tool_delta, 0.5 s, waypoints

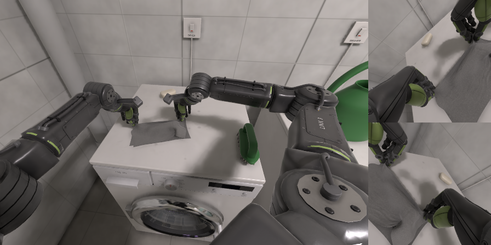R -13 434 520, 0 100 -1, -47 1 88, 0, tips 16 40 124, 23 53 126, 4 52 125, -13 50 122, -29 53 110. L -208 435 488, 0 100 -1, -17 -1 -98, 0, tips 14 -43 123, 22 -54 127, 4 -47 123, -13 -50 122, -29 -52 110. Camera 469, 0 66 75, 100 0 0

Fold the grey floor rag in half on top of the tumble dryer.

R522467468480500490541t499478500i498523499m500523500r501525499l501524499 L525533471520499510541t501524501i499479499m500473503r500476499l502475500
